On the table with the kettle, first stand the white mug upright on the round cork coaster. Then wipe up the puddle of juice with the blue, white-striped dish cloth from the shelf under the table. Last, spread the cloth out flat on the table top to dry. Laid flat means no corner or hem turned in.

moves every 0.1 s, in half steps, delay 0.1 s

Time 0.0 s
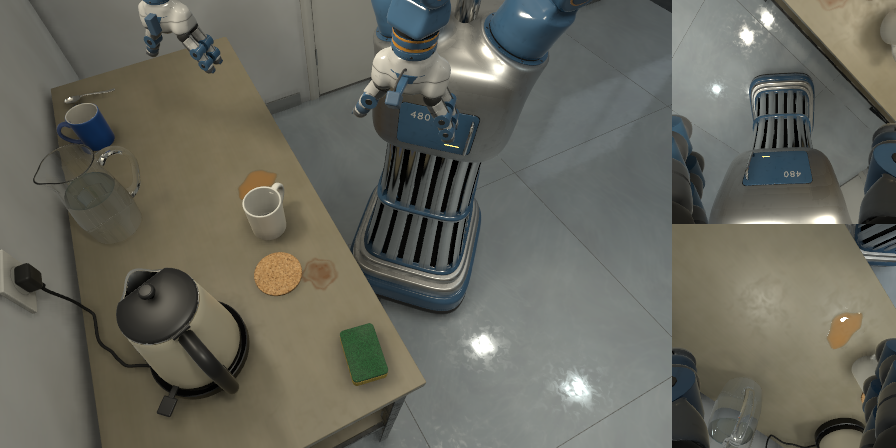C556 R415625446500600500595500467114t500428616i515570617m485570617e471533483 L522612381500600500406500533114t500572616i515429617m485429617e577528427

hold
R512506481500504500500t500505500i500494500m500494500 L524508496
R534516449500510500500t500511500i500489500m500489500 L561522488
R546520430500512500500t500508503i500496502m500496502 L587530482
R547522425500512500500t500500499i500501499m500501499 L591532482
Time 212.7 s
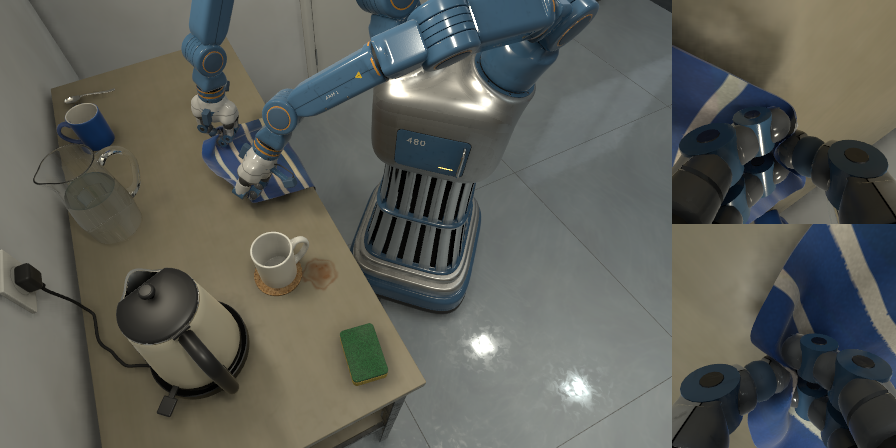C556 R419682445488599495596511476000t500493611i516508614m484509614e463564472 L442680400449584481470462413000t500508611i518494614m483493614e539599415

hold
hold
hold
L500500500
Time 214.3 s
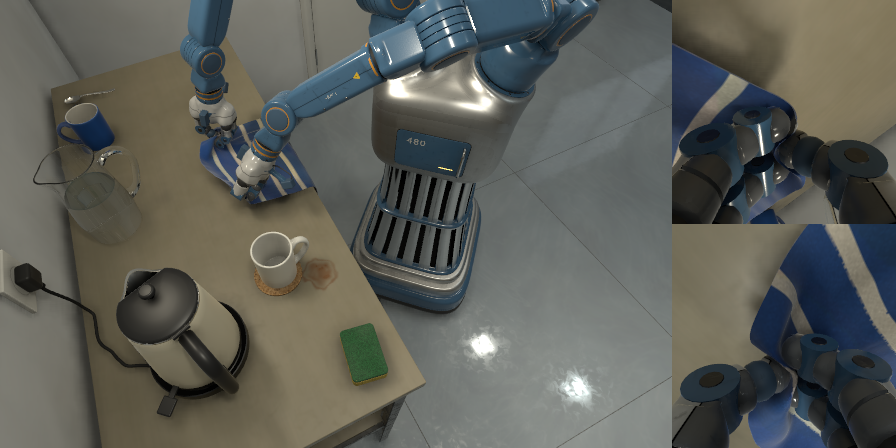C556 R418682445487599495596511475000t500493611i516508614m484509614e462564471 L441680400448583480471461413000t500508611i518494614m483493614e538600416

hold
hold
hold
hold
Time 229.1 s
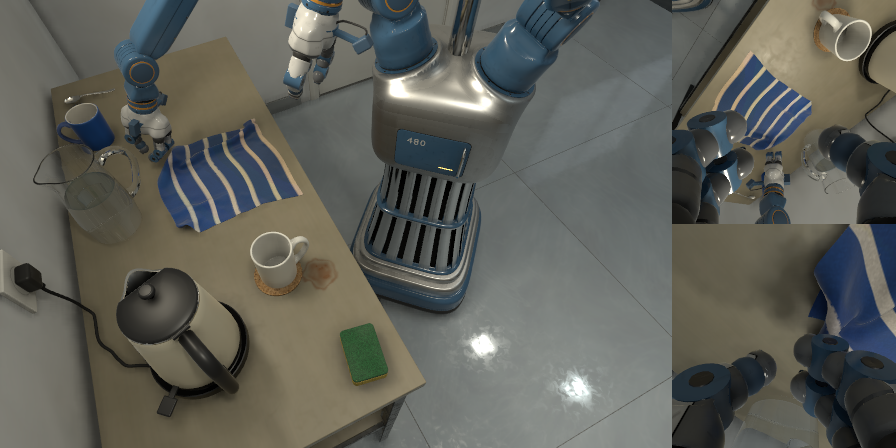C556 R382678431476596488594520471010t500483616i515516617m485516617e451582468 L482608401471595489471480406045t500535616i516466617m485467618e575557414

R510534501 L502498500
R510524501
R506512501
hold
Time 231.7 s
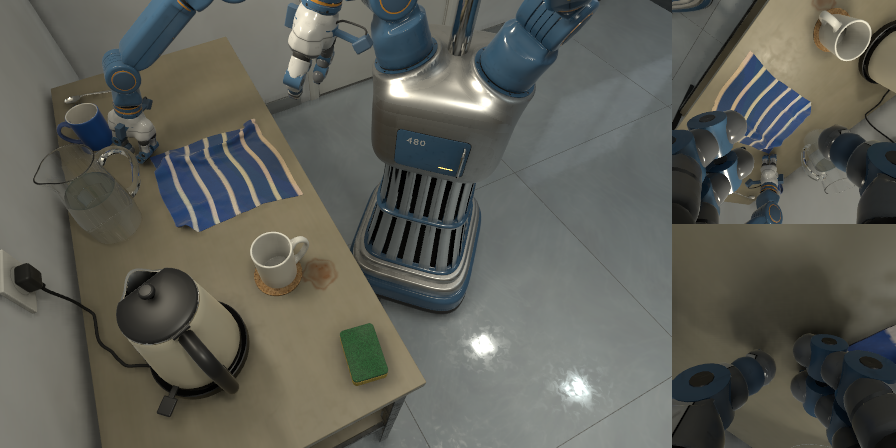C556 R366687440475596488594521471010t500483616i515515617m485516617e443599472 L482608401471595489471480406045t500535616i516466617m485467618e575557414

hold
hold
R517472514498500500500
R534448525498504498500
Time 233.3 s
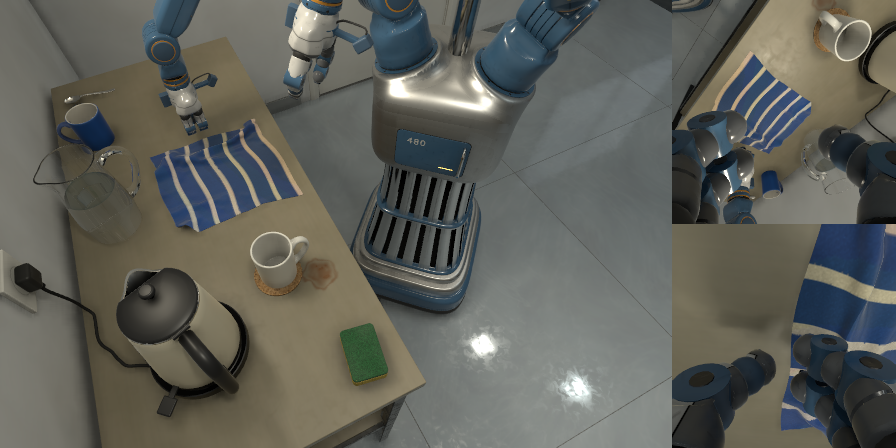C556 R403680456499600500548500412010t500483616i515515617m485516617e455572475 L482608401471595489471480406045t500535616i516466617m485467618e575557414

R514542495
R506528495
R504514496
hold
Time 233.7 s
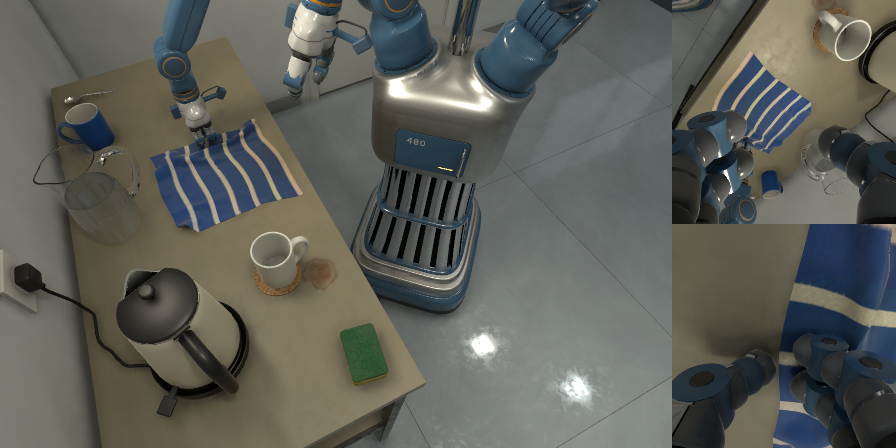C556 R406688454500600500547500412010t500483616i515515617m485516617e454575473 L482608401471595489471480406045t500535616i516466617m485467618e575557414

hold
hold
R500500502
R500504502
R500506500
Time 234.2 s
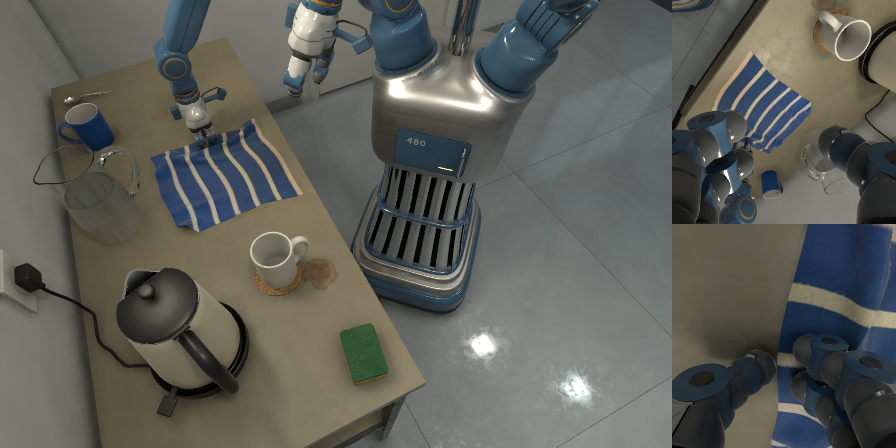C556 R406688454500600500547500412010t500483616i515515617m485516617e453576472 L482608401471595489471480406045t500535616i516466617m485467618e575557414

R500506500
R500506502
R499506506
R495506511
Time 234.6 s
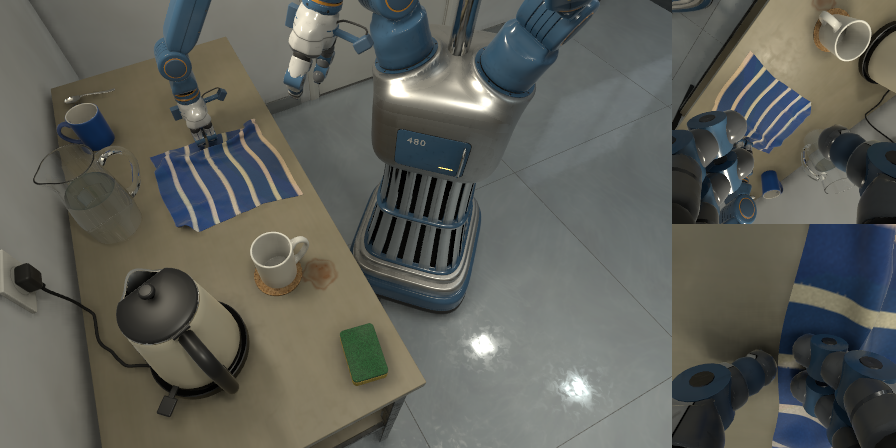C556 R406688454500600500547500412009t500484616i515515617m485516617e453576472 L482608401471595489471480406045t500535616i516466617m485467618e575557414

R494506519
R490506525
R489506529t500498501i500501501m500500501
R487506531
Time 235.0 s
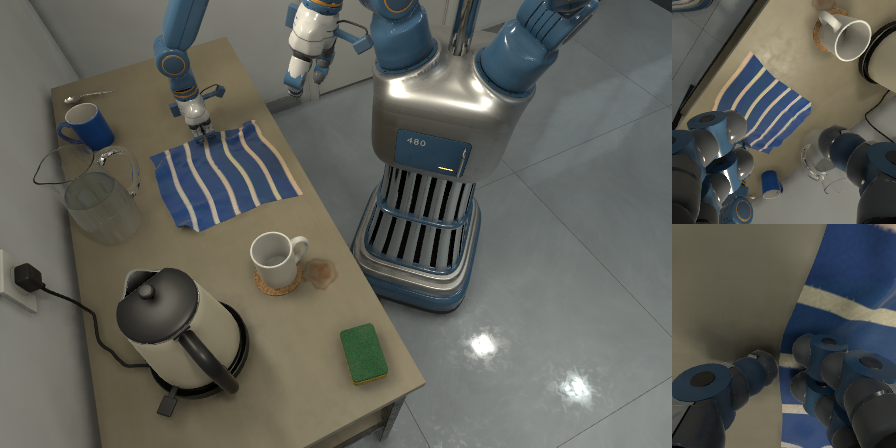C556 R404688458500600500547500412008t500484615i515515617m485516617e453576474 L482608401471595489471480406045t500535616i516466617m485467618e575557414

R487506533
R489508531
R490508527m500499500
R492506523
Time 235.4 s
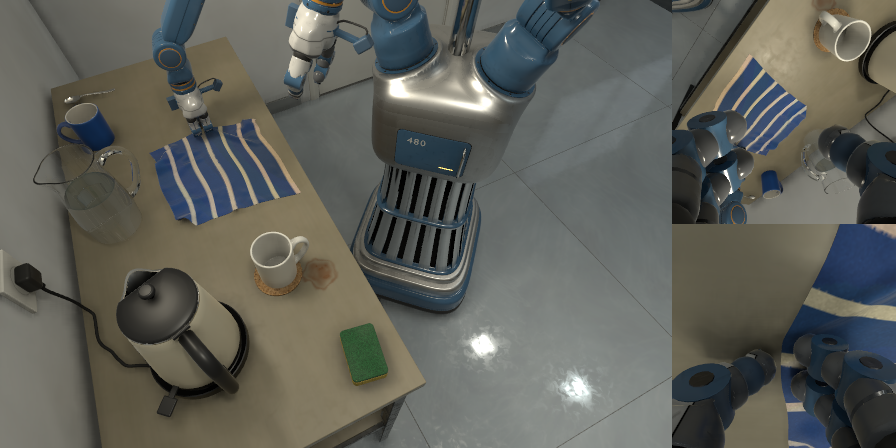C556 R402688464500600499547500412010t500483616i515516618m485516618e452577478 L482608401471595489471480406045t500535616i516466617m485467618e575557414

R492508519i501501500
R495508512
hold
hold
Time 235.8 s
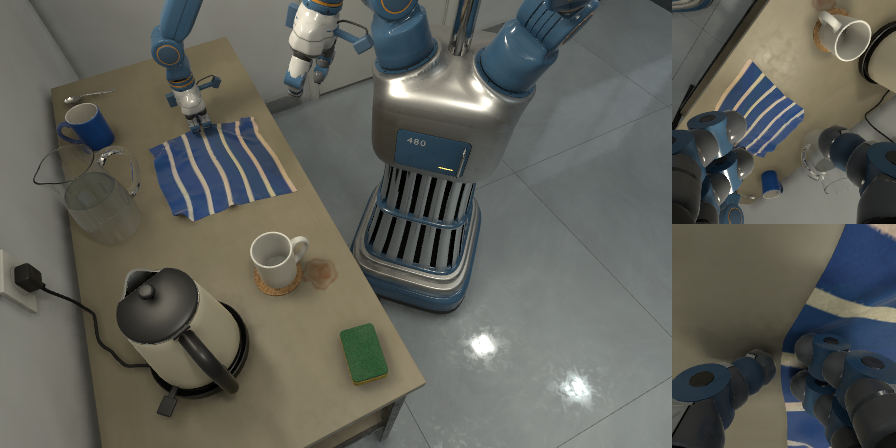C556 R400688466500600499547500412010t500483616i515517618m485516618e451577479 L482608401471595489471480406045t500535616i516466617m485467618e575557414

R502468496502504500500t500496501i500502500m500502500
R505434486502510498500t500489500i500509499m500509499
R509440465500518500500t500486500i500513500m500514500
R514468453500526500500t500484499i500515500m500517500
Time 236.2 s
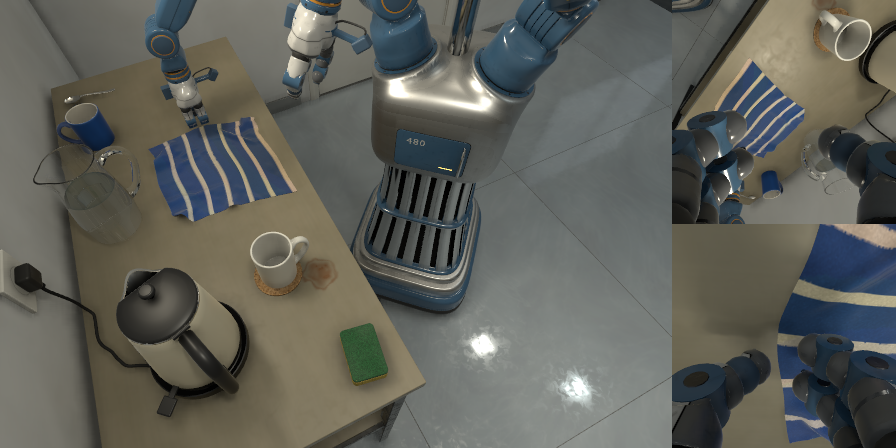C556 R401680464500600500542500409019t500477616i515520617m485519617e454573479 L482608401471595489471480406045t500535616i516466617m485467618e575557414

R516484436500530500500i500513500
R517488424500532500500m500509500
R521488420500534500500t500497500i500505500
R521488420500534500500
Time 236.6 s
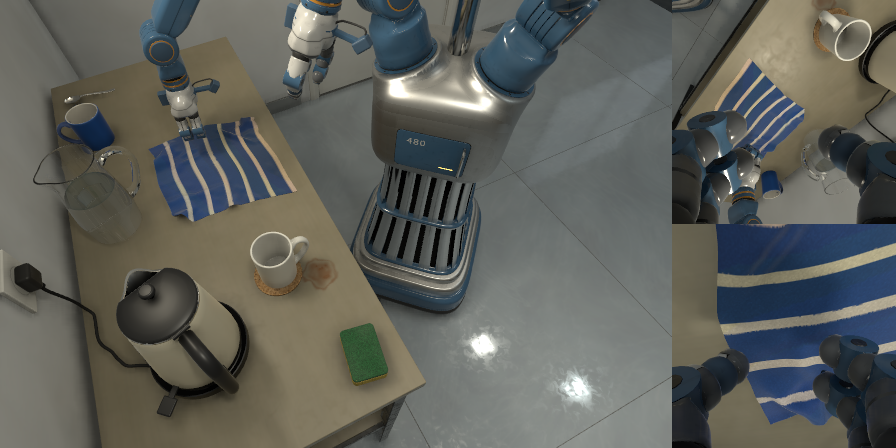C556 R405676449500600500519500402046t500464616i515533617m485533618e458570472 L482608401471595489471480406045t500535616i516466617m485467618e575557414

R519490420500534500500
R515496420500532500500
R513504417500528500500
R510512409500526500500
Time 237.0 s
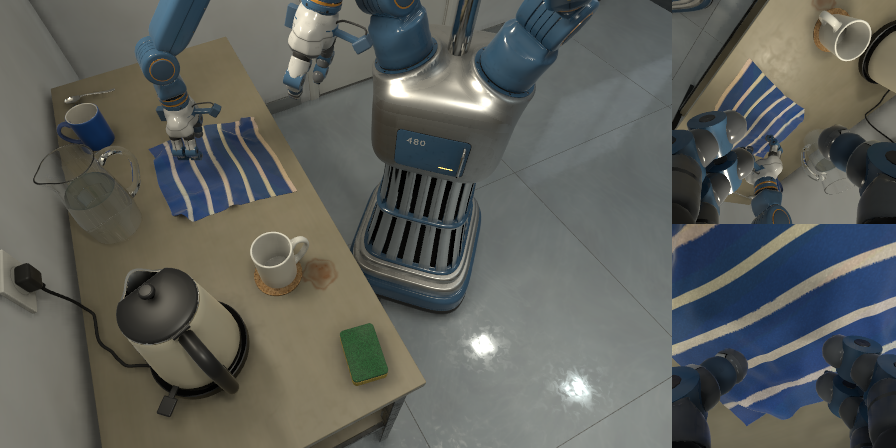C556 R409675431500600500494500400048t500464616i515534617m485535617e461571462 L482608401471595489471480406045t500535616i516466617m485467618e575557414

R508516407500526500500
R508516411500526500500
R507514425500522500500
R505510445500516500500
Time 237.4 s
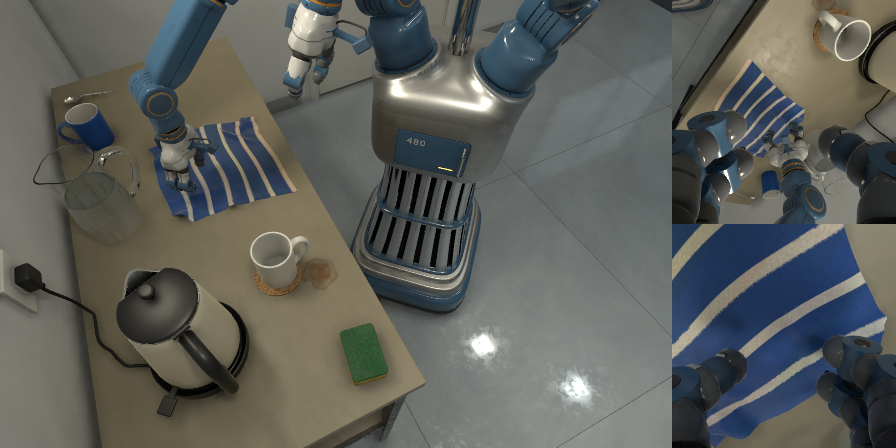C556 R411678410501600501474501403048t500464616i515535617m485535617e462579449 L482608401471595489471480406045t500535616i516466617m485467618e575557414

R501506472498508500500
hold
hold
hold
